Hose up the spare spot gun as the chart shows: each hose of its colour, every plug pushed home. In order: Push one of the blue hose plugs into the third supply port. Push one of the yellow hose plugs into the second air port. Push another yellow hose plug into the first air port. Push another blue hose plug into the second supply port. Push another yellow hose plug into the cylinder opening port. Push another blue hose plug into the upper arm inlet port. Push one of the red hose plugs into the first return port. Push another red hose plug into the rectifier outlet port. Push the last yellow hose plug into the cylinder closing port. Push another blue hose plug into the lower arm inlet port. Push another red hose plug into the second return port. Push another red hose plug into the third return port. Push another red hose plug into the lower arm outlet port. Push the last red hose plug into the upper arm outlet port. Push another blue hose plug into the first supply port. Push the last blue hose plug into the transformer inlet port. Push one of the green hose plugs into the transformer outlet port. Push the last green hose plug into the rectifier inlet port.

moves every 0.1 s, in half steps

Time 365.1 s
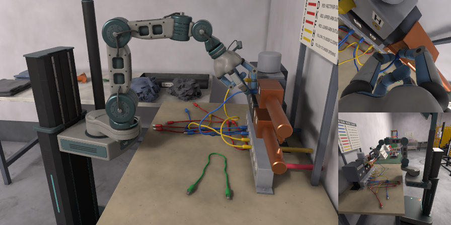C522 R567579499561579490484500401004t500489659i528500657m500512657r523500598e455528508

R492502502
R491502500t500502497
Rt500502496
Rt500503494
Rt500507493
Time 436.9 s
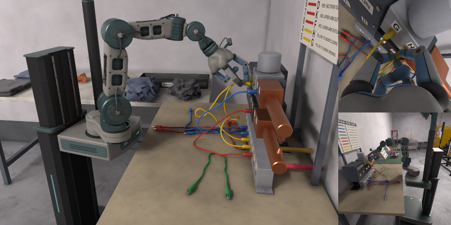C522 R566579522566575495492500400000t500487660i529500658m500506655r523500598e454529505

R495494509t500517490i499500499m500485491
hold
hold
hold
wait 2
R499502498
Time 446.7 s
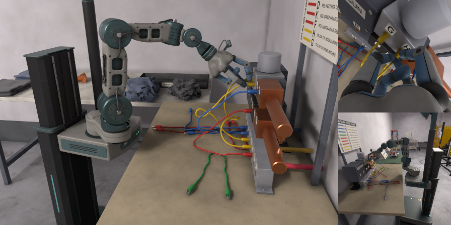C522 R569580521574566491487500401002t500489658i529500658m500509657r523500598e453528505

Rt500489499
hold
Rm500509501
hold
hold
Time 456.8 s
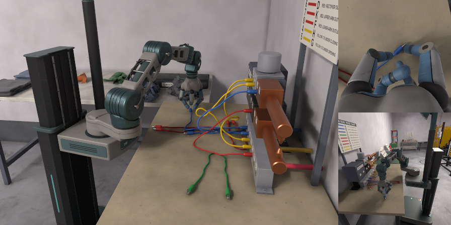C522 R527638612500600503600501497018t500482657i545500658m500518658r523500598e487555553

R497522504
R499520503
R500516500
R500512500
R499508498
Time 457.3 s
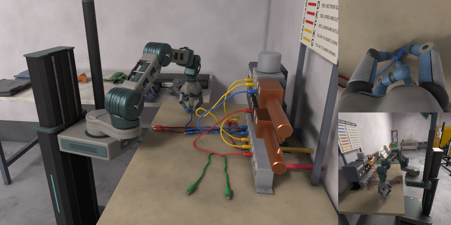C522 R526642613500600504600500497018t500482657i546500658m500518658r523500598e487557554

R499504498499500498500
R499504498i499500499
Ri498500499
hold
Ri497500500
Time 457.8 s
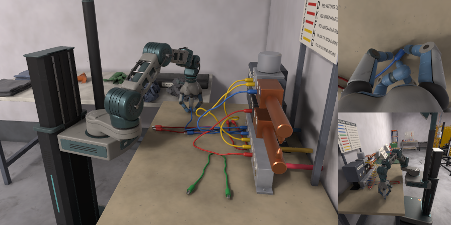C522 R526643613501600504600500497018t500482657i545500657m500518658r523500598e487556553

Ri497500501
Ri497500502
Rt500505500i498500502m500496500
Rt500509500i498500502m500489497
Ri499500501m500489497
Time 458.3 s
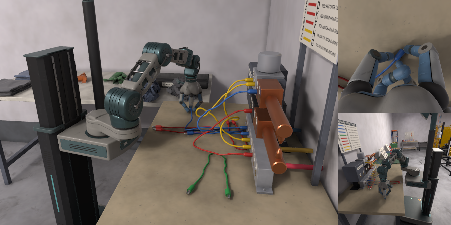C522 R526642613501600504600499497010t500486657i544500658m500515657r523500598e486556553

Ri500500501m500489496
Rt500505499i501500499m500487495
Rt500507498i502500498m500487494
Rt500510497i504500497
Rt500512495i504500497
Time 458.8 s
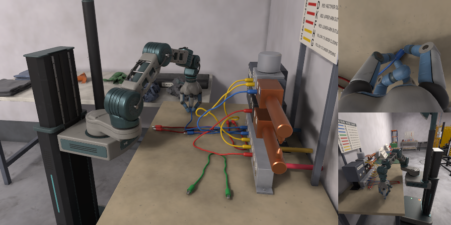C522 R526642613501600504600500497004t500488659i545500657m500511658r523500598e487556553

Rt500514493
Rt500514491i501500500
hold
hold
hold
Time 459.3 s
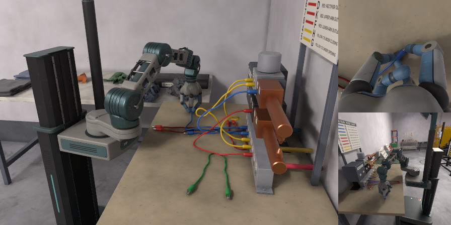C522 R526643613500600503600500497004t500489658i548500656m500512657r523500598e487557554

R501500497509500500500
R500500496522500501500
R500500491541500498500t500501499i497500502
R500498491556498498500t500503498
R498498490566498500500t500504497
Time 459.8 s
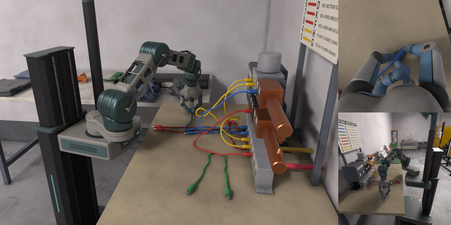C522 R526643612502596529600499498004t500487659i546500657m500511657r523500598e484554541

R498498492566500500500t500508496
R499498494553500500500t500511494
R499496494536500501500t500514493
R499498498518500500500t500516492
R499500498507500501500
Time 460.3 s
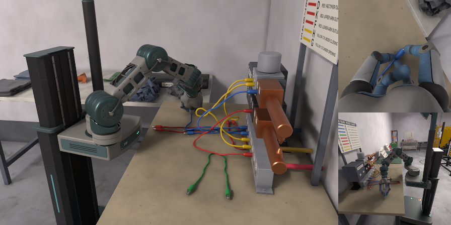C522 R526642612502577563600500497004t500488658i545500658m500510657r523500598e482555529

R498500501
hold
hold
Rt500504498i491500502
Rt500505497
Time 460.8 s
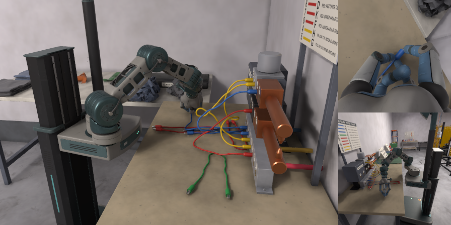C522 R526642612502577564600500497004t500488659i542500659m500511657r523500598e482555528

Rt500507496i491500501
Rt500510495i489500500
Rt500512494i487500499
Rt500514492i487500498
hold
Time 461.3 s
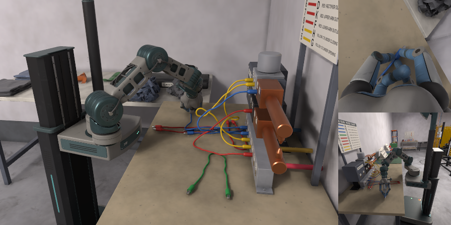C522 R526642612502577564600500497004t500488658i530500659m500510657r523500598e482555528

hold
hold
R500492500
R500482500e491500495
R497466495500502500500
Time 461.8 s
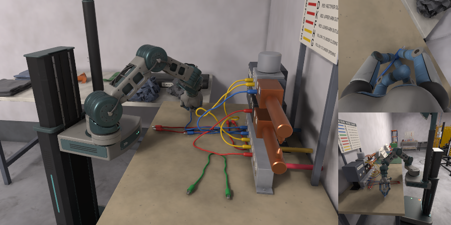C522 R526640612502577564600500498003t500488658i527500659m500510657r523500598e482555528

R496452486497506499500
R492444473494516501500
R485446458488526503500
R479448441486534502500
R476452430482540504500
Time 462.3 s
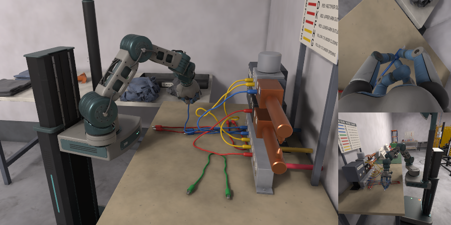C522 R523626601514582556597500476003t500488658i527500659m500510657r523500598e468544522

R475454423481544507500
R477456422481544507500e433450465
R479458422484544508500e443456463
R482460423486542509500e451466461
R483462420490540507500e453474460
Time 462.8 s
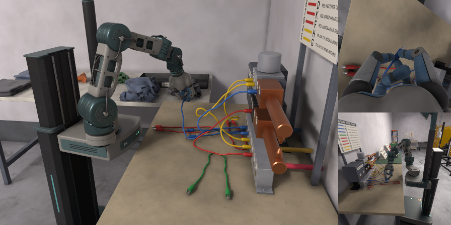C522 R517615579527589537580500440004t500488658i527500659m500511657r523500598e451532512

R488466417493536503500
R493472413495534503500
R494474412496534502500
R494474412498534501500
R494474412498532501500
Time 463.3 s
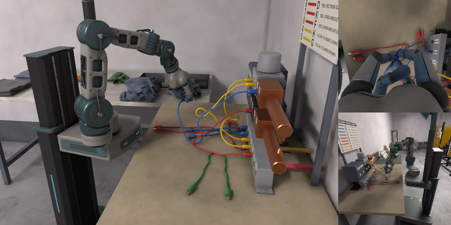C522 R515607556535590525558500418004t500488658i527500659m500511657r523500598e436529502

R494474412498532501500
R500476414498532501500
R507478415498532501500
R517480417501532502500
R531484419500530500500
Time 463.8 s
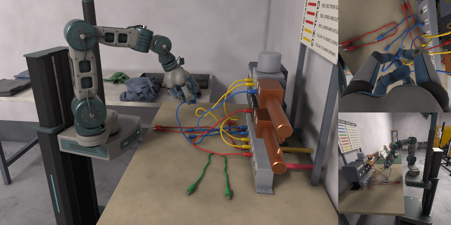C522 R517601535540590515534500406004t500488658i527500659m500511657r523500598e426528497

R541486422498530501500
R547488425499530498500
R553490429501530493500
R562498438501532482500
R574502450500532471500
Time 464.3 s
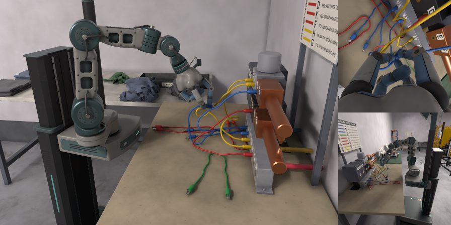C522 R532599514550587502504500400004t500488658i527500659m500511657r523500598e430528498

R584510463498530463500
R590514471496528458500
R585520474497522464500e547514520
R573522473496516473500
R552520469497508484500
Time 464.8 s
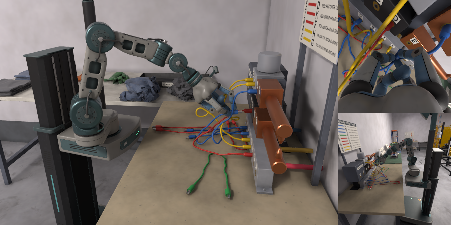C522 R552603506570571489484500401004t500488658i526500658m500511657r523500598e441531501

R537518472498502492500
R520514477
R510508484
hold
hold
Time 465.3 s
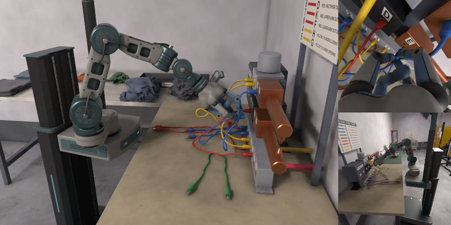C522 R558606500572568487483500401004t500488658i526500658m500511657r523500598e446532501

hold
R506498499502498508500
R512494497502496514500
R516490497503494516500
R514490498503494516500
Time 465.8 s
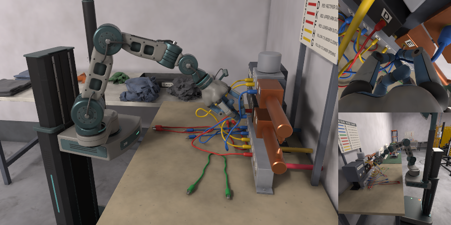C522 R560604500566574491486500401004t500488658i526500658m500511657r523500598e448532500

R510492498501496513500
hold
hold
hold
R506504495
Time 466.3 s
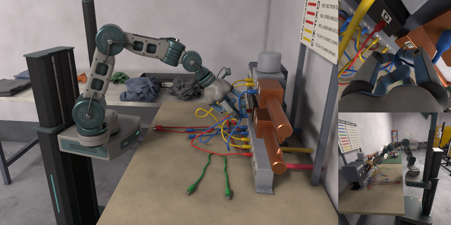C522 R560604500564577491487499401004t500488658i526500658m500511657r523500598e450533500

R509510491
R508512489
R508512489
R507510492
R508508494503500501500
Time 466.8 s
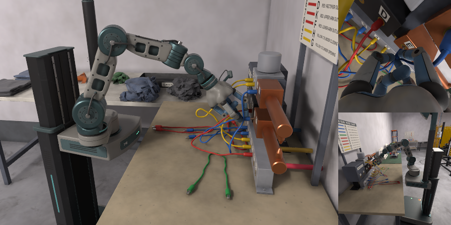C522 R562606499564576491487499401004t500488658i526500658m500511657r523500598e452534500

R506504495
R508502494t500503499i497500499
R509502496t500505498i496500498
Rt500507498i495500497
Rt500510496i494500496
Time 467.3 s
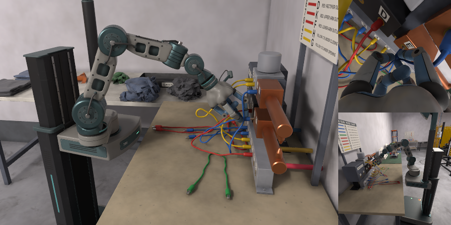C522 R562606499564576491488499401004t500488659i524500657m500511657r523500598e453534499

Rt500512495i494500497
Rt500513494i495500498
R503502496
R492502497
R490502498
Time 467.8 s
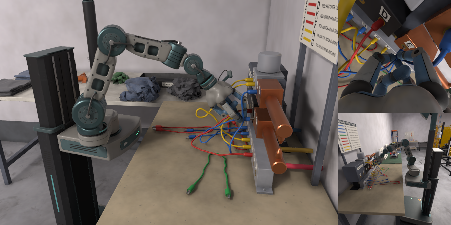C522 R561606499564576492488499401004t500490659i522500656m500512658r523500598e452533499

R492504497t500501498i503500502
Rt500502497i505500503
Rt500503495
Rt500506494i505500503
Rt500509494i502500502
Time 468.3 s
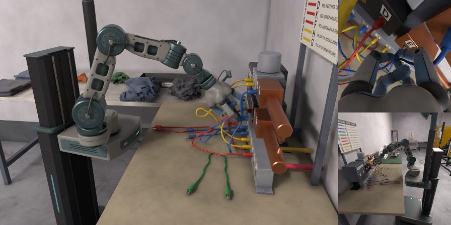C522 R561606499564576492488499401004t500486657i528500659m500509656r523500598e451533499

R498502496t500514494i499500501
R497498499
R496494500
R496492500
R497494499
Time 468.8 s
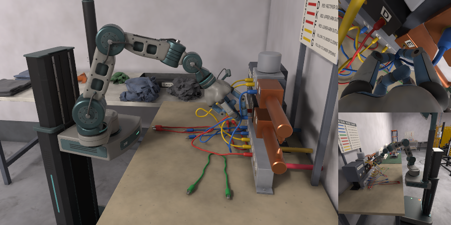C522 R560605499564577492488499401004t500488658i528500660m500510657r523500598e450533500

R500496500
hold
hold
R504500498
R507504497
R509508496502498499500
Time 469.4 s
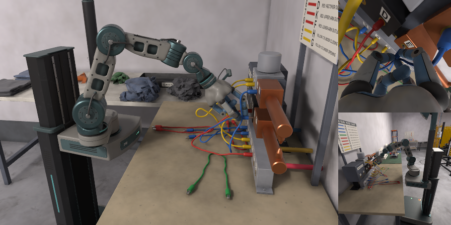C522 R561605499564577492487500401004t500488658i528500660m500510657r523500598e451533499

R508510494
R506508495
R505506496
R507504497
R507502497
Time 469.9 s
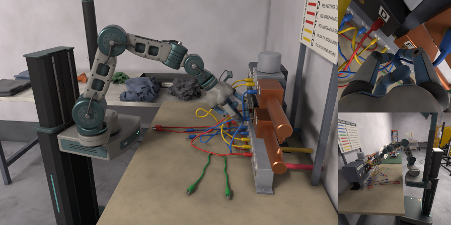C522 R562606499564576492488500401004t500488658i528500660m500510657r523500598e452533499

R507500497
Rt500504499i496500497
Rt500507499i497500497
Rt500509498
Rt500512496i497500497
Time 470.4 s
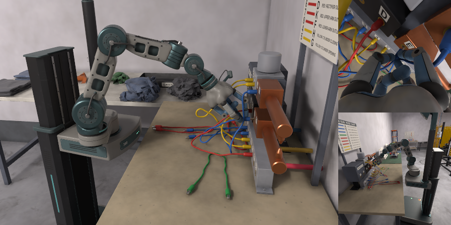C522 R562606499564576492488500401004t500489659i525500657m500511658r523500598e452533499

Rt500513494i497500497
Rt500513492
R502500499
R491500500
R489502501
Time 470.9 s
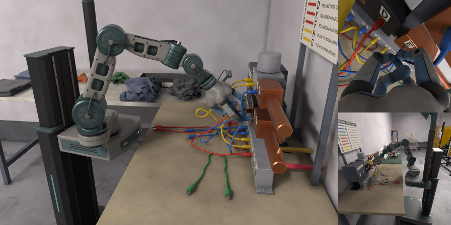C522 R561606499564576492488500401003t500489659i522500655m500511657r523500598e451533499

R493502499t500502498i503500503
Rt500503497i500500503
Rt500505495i499500502
Rt500508494i498500502
Rt500511494i500500502
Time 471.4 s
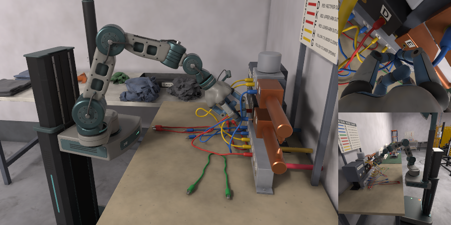C522 R561606499564576492488500401004t500487658i523500658m500509656r523500598e451533499

R497502499t500515493
R498498501502500499500
R498496501501500497500
R498494501500500496500
R499492503
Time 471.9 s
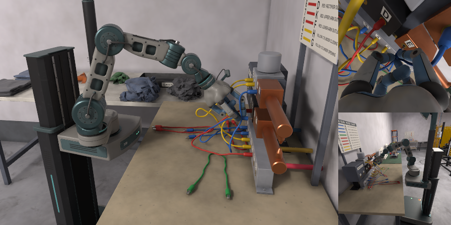C522 R560605499565575492488500401004t500488658i524500659m500510657r523500598e450533499

hold
R500498500502500499500
hold
hold
R500498500
R499494503
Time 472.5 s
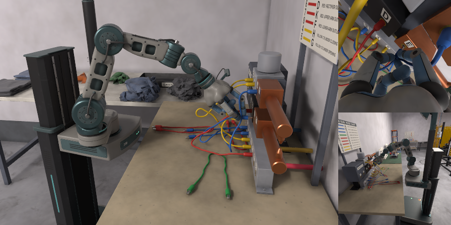C522 R560604499565575492488500401004t500488658i523500659m500510657r523500598e449533499

R499492503
R501492502
hold
hold
hold
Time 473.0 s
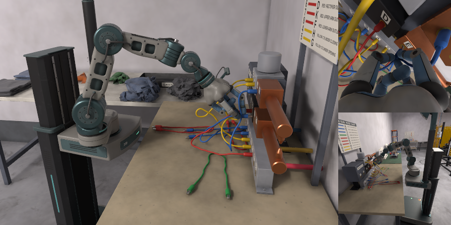C522 R560603500566575492488500401004t500488658i523500659m500510657r523500598e449532499

R504502498
R507508497
R509510496
R508510494
R506508495
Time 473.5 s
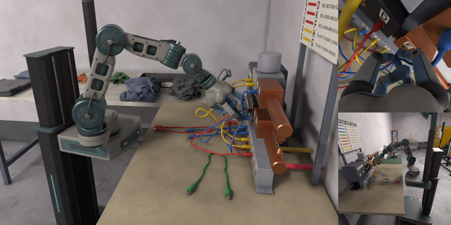C522 R562605499566575492488500401004t500488658i523500659m500510657r523500598e451533499

R505506496
R505502497
R508500498
R508500498t500503499i501500498
Rt500505499i505500499
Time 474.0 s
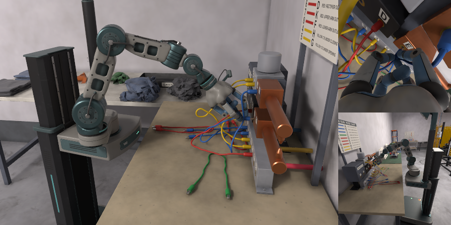C522 R562605499566575492488500401004t500488658i523500658m500510657r523500598e452533499

Rt500507498i507500499
Rt500510497i507500499
Rt500511495i501500499
Rt500513494
Rt500513491i499500500
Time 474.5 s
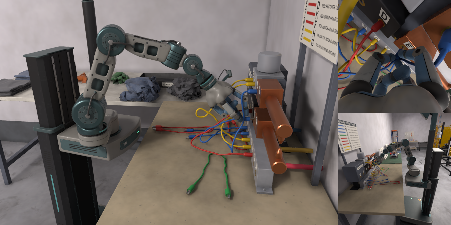C522 R562605499566575492488500401003t500489659i526500657m500511658r523500598e452533499

Rt500514490i500500501
Rt500514489
Rt500516488
Rt500518487
hold
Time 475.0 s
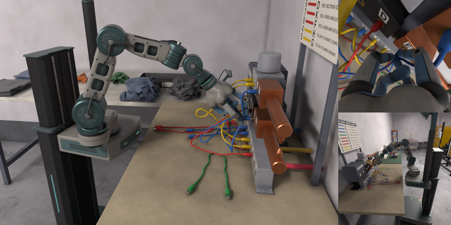C522 R562605499566575492488500401003t500488657i526500658m500510656r523500598e452533499

hold
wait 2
R496500500
R487500501
R487502501
hold
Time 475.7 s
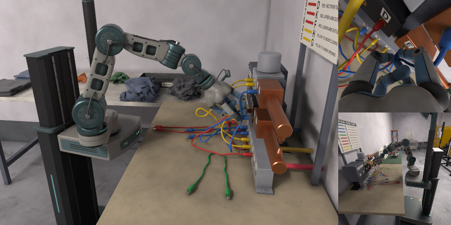C522 R561605499566575492488500401003t500488657i526500658m500510656r523500598e450533499

hold
hold
R497498499502500495500
R497496499500498491500
R496496500501498488500
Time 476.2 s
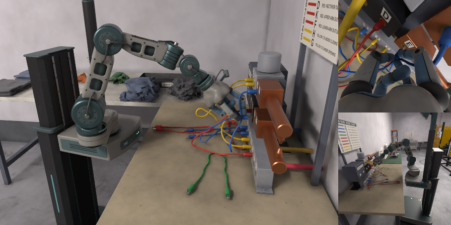C522 R560605499568573493489500401003t500488657i526500658m500510656r523500598e449532499

R497496499501498488500
R497498499500498491500
hold
hold
hold
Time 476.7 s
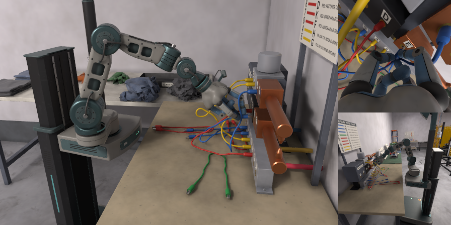C522 R560605499572570493490500401003t500488657i526500658m500510656r523500598e447532499

R504508498
R507516497
R509518496
R506514495
R506508495
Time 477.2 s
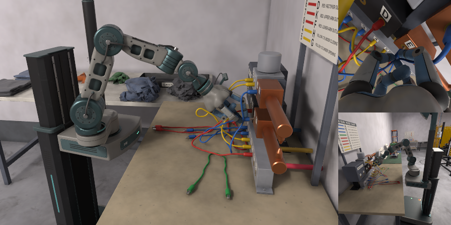C522 R562607499572569493490500401003t500488657i527500658m500510656r523500598e449533499

R505506496
R505504497
R507502497
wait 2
R509500496
R511500495
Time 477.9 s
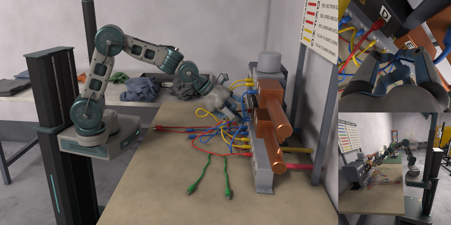C522 R562608499572569493490500400003t500488657i527500658m500510656r523500598e450533499

R514500496
hold
R514500496
Rt500505501
Rt500508501i499500499
